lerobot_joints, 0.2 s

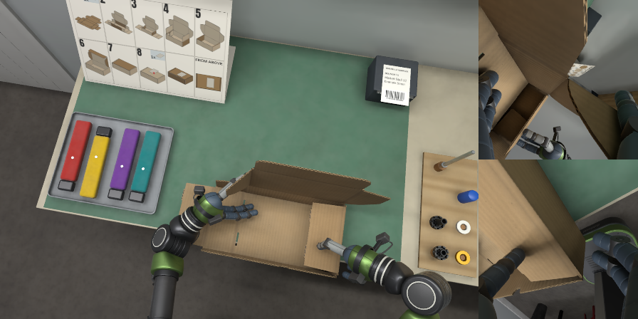R joints 2 8 98 51 -83 123, 547 -113 839, 2 29 -96, -48 -84 -26, 77, tips 0 -47 145, 12 47 147, -12 47 147. L joints 9 15 54 132 -63 78, 669 118 843, 55 -81 -22, 49 10 86, 126, tips 0 75 145, 12 -74 146, -12 -74 147. Torso joints 604. Base. Camera 509 127 1760, 25 4 -97, 18 -98 1
{"right_j1.pos": 2.1, "right_j2.pos": 7.8, "right_j3.pos": 97.8, "right_j4.pos": 51.1, "right_j5.pos": -82.6, "right_j6.pos": 123.0, "right_grip.pos": 61, "right_thumb_x.pos": 0.0, "right_thumb_y.pos": -47.2, "right_thumb_z.pos": 145.2, "right_index_x.pos": 11.5, "right_index_y.pos": 46.9, "right_index_z.pos": 146.8, "right_middle_x.pos": -11.5, "right_middle_y.pos": 46.6, "right_middle_z.pos": 146.5, "left_j1.pos": 9.4, "left_j2.pos": 14.7, "left_j3.pos": 53.7, "left_j4.pos": 131.5, "left_j5.pos": -63.4, "left_j6.pos": 78.3, "left_grip.pos": 100, "left_thumb_x.pos": 0.0, "left_thumb_y.pos": 75.5, "left_thumb_z.pos": 145.4, "left_index_x.pos": 11.5, "left_index_y.pos": -74.1, "left_index_z.pos": 146.3, "left_middle_x.pos": -11.5, "left_middle_y.pos": -73.8, "left_middle_z.pos": 146.6, "t1.pos": 604.3, "forward.pos": 0.0, "left.pos": 0.0, "turn_left.pos": 0.0}

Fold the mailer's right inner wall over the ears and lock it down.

{"right_j1.pos": 1.5, "right_j2.pos": 8.3, "right_j3.pos": 97.2, "right_j4.pos": 51.6, "right_j5.pos": -85.1, "right_j6.pos": 113.0, "right_grip.pos": 60, "right_thumb_x.pos": 0.0, "right_thumb_y.pos": -46.2, "right_thumb_z.pos": 145.5, "right_index_x.pos": 11.5, "right_index_y.pos": 47.2, "right_index_z.pos": 146.8, "right_middle_x.pos": -11.5, "right_middle_y.pos": 46.9, "right_middle_z.pos": 146.5, "left_j1.pos": 9.3, "left_j2.pos": 14.7, "left_j3.pos": 53.6, "left_j4.pos": 131.4, "left_j5.pos": -63.5, "left_j6.pos": 77.9, "left_grip.pos": 100, "left_thumb_x.pos": 0.0, "left_thumb_y.pos": 73.9, "left_thumb_z.pos": 145.4, "left_index_x.pos": 11.5, "left_index_y.pos": -81.5, "left_index_z.pos": 143.0, "left_middle_x.pos": -11.5, "left_middle_y.pos": -73.9, "left_middle_z.pos": 146.6, "t1.pos": 604.1, "forward.pos": -0.2, "left.pos": 0.0, "turn_left.pos": 0.0}
